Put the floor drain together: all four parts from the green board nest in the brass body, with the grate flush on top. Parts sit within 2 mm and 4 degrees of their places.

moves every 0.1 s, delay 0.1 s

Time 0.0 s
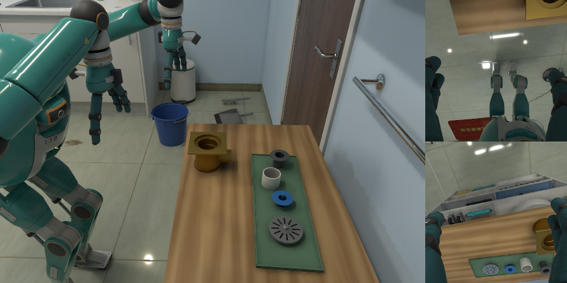C535 R441599412500600500517500599126t500425646i512574647m488574647e406574355 L472600483500600500483500401126t500575645i512426647m488426647e446567548

hold
B502499505
B509496517
B517492533
B525488548
B531486560
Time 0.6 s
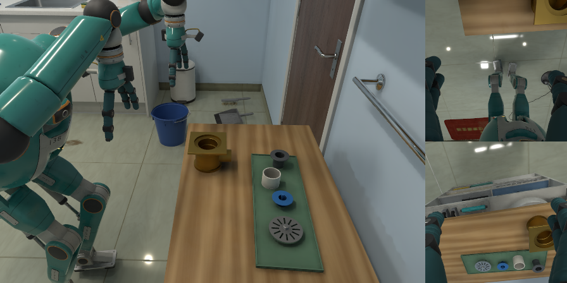C535 R449599416500600500510500599126t500425646i512574647m488574647e415574356 L475599489500600500490500401126t500575645i512426647m488426647e445567551

B535485567
B536485569
B534486566
B530487559
B524489548
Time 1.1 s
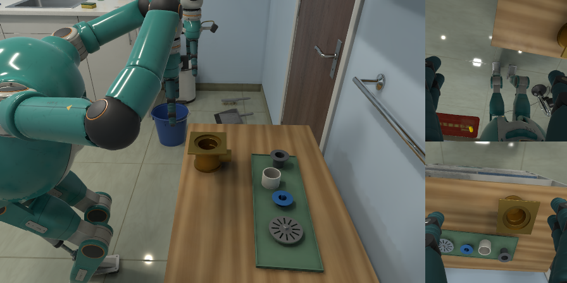C535 R480600436500600500484500599126t500425646i512574647m488574647e466574371 L486600514500600500516500401126t500575645i512426647m488426647e439567567

B517492534
B509496518
hold
hold
hold
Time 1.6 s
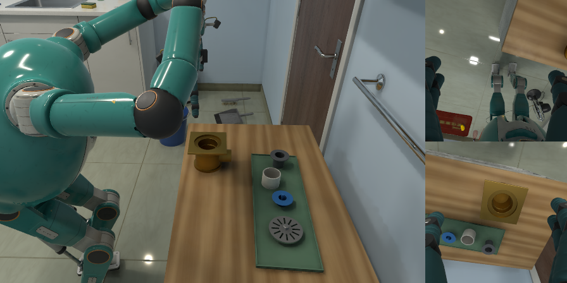C535 R486599443500600500477500597126t500425646i512574647m488574647e477574377 L487599521500600500523500403126t500575645i512426647m488426647e437567570

hold
hold
hold
hold
R505502499500501500500
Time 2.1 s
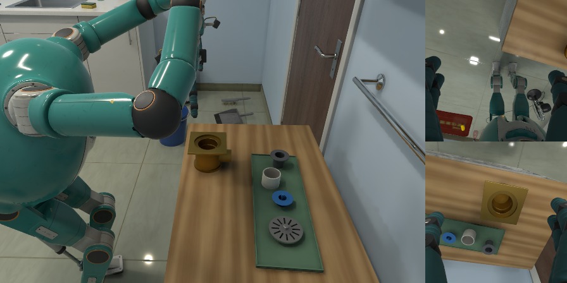C535 R486599443500600500477500597126t500425646i512574647m488574647e476574377 L487600521500600500523500403126t500575645i512426647m488426647e437567570

R512505496500503500500t500506503i500495502m500495502e497498495
R522509493500507500500t500503500i500497500m500497500e494493491
R531511490500510500500t500508500i500492500m500492500e493488492
R539514488500512500500t500508498i500491499m500491499e493487493
R544517486500513499500t500509499i500490499m500490499e495489496
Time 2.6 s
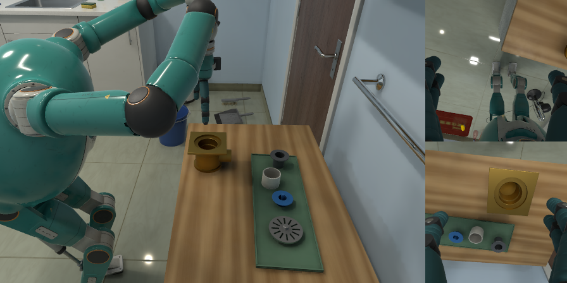C535 R497604439499600500489500599118t500432647i512567647m488567647e475572374 L487599520500600500523500403126t500575645i512426647m488426647e437567570

R545519485500514499500t500508499i500490499m500490499e499499499
R544520486500514499500t500507500i500489500m500489500e504507504
R544522487500512499500t500506500i500489500m500489500e506510507
R544522487500511499500t500506500
R543525487500511500500t500507500
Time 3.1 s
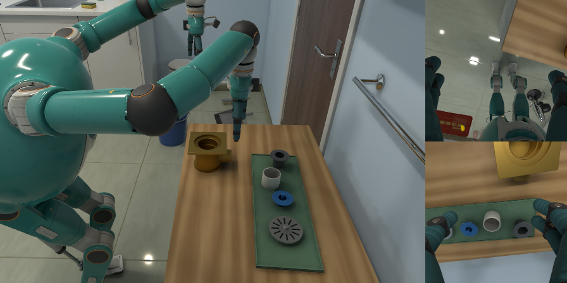C535 R524616431500600500515500599088t500444646i512550647m488550647e476573376 L487600521500600500523500403126t500575645i512426647m488426647e437567570

R542526487500512499500t500508500i500495500m500495500
R538529488500512499500t500508500i500495500m500495500
R532530490500511499500t500508500i500495500m500495500
R523532493500507499500t500501500
R515531496t500512499i500488499m500488499
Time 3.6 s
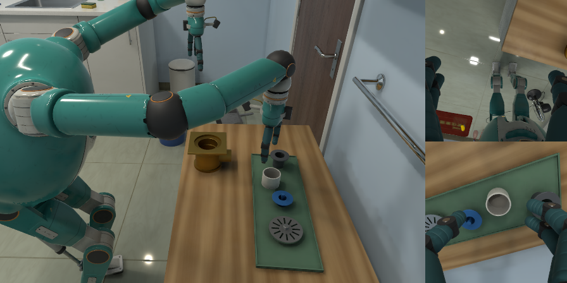C535 R543631425500600500534500594072t500455646i512544647m488544647e481581385 L487600521500600500523500403126t500575645i512426647m488426647e437567570

R507525499t500501500i500498500m500498500
R503516500t500501500i500499500m500499500
R501508501i500504500m500504500
hold
hold
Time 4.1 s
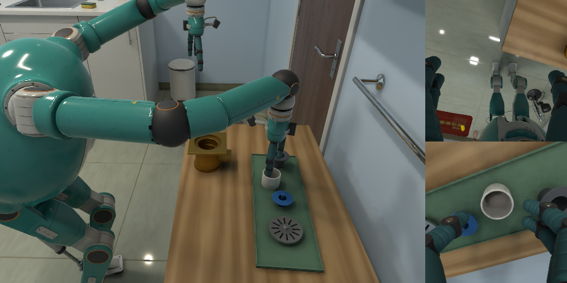C535 R545639425500600500534500594066t500457646i512541646m488541646e481585386 L487599521500600500523500403126t500575645i512426647m488426647e437567570

hold
R500504500t500501500i500499500m500499500e500498500
R500510500t500503500i500498500m500498500
R501516500i500497500m500497500
R501521499t500503500
R501518499t500503499i500497500m500497500
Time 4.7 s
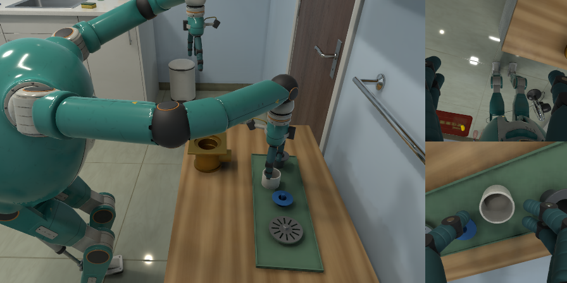C535 R545643425500600500534500594064t500459646i512540646m488540646e481586385 L487599521500600500523500403126t500575645i512426647m488426647e437567570

R500513500t500501500i500499500m500499500
hold
R500502500
hold
Rt500509500i500492500m500492500
Rt500502500i500498500m500498500
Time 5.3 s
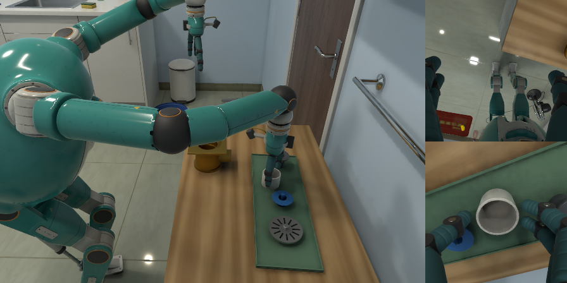C535 R545649425500600500534500594061t500461646i512538646m488538646e481589385 L487599521500600500523500403126t500575645i512426647m488426647e437567570

Rt500506499i500496500m500496500
Rt500505500i500495500m500495500
Ri500495500m500495500
Rt500505500i500495500m500495500
Rt500502500i500499500m500499500
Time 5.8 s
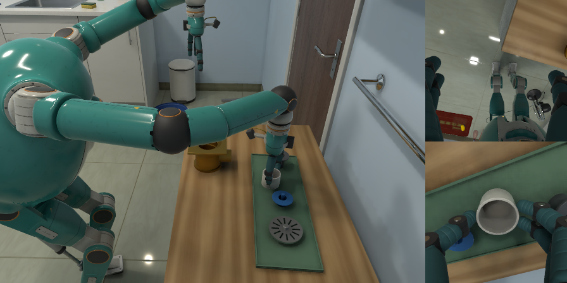C535 R545649425500600500534500594047t500468646i512532647m488532647e481589385 L487600521500600500523500403126t500575645i512426647m488426647e437567570

Rt500506498i500497499m500497499
Rm500496499
Rt500507498i500495499m500495499
R500498500t500506499m500494499
R500496500
R500491500
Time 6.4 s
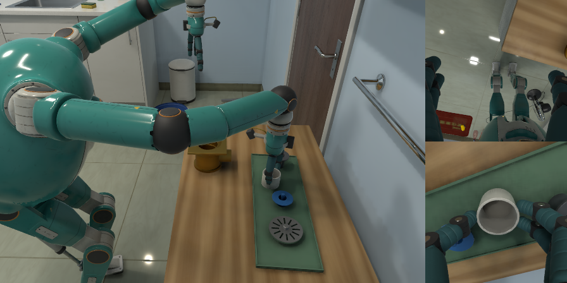C535 R545649425500600500534500594046t500469645i512532646m488532647e481589385 L487600521500600500523500403126t500575645i512426647m488426647e437567570

R501485500
R501481500
R500481500
R500484499
R500488500
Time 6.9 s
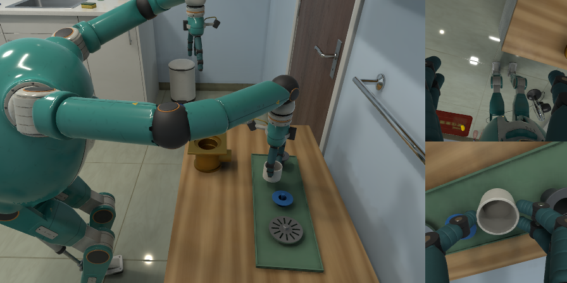C535 R545641425500600500534500594046t500469645i512532646m488532646e481586386 L487600521500600500523500403126t500575645i512426647m488426647e437567570

R499494500
hold
R500499500
hold
hold
R498495502
